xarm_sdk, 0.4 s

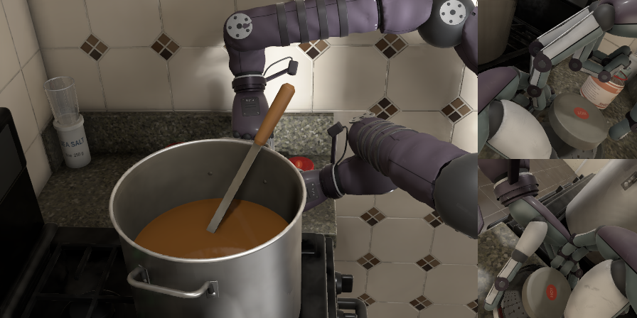R 662 -261 1002, 2 0 -100, -19 98 -1, 78, tips 15 -5 140, 24 89 141, 5 87 141, -9 32 70, -22 32 63. L 660 -258 959, 56 -66 -50, -76 -65 0, 103, tips 16 20 139, 21 -97 141, 4 -99 141, -12 -94 136, -27 -92 121. Camera 581 674 1668, 11 -82 -57, -99 -10 -5
right.set_servo_cartesian([661.7, -261.0, 1002.2, -179.7, 0.9, -169.0])
right.set_gripper_position(580)
right.move_thumb(14.9, -4.8, 139.6)
right.move_index(23.6, 88.8, 140.7)
right.move_middle(5.2, 87.5, 140.8)
right.move_ring(-8.8, 32.1, 70.1)
right.move_little(-21.9, 31.6, 62.7)
left.set_servo_cartesian([659.9, -258.4, 958.6, 179.9, -60.2, -49.3])
left.set_gripper_position(766)
left.move_thumb(15.6, 19.7, 139.0)
left.move_index(21.4, -97.2, 140.9)
left.move_middle(4.4, -99.2, 140.6)
left.move_ring(-12.3, -94.2, 135.8)
left.move_little(-27.3, -92.4, 121.0)

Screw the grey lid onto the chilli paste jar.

right.set_servo_cartesian([659.5, -261.3, 1000.4, -180.0, 0.3, -160.1])
right.set_gripper_position(585)
right.move_thumb(15.0, -4.7, 139.7)
right.move_index(23.6, 88.6, 140.7)
right.move_middle(6.5, 89.1, 140.4)
right.move_ring(-8.8, 32.3, 69.8)
left.set_servo_cartesian([659.8, -258.8, 958.3, 180.5, -60.2, -50.0])
left.set_gripper_position(653)
left.move_thumb(13.4, -19.3, 145.0)
left.move_index(20.1, -69.1, 138.8)
left.move_middle(5.8, -82.4, 139.5)
left.move_ring(-12.4, -89.1, 135.6)
left.move_little(-27.3, -92.4, 120.9)
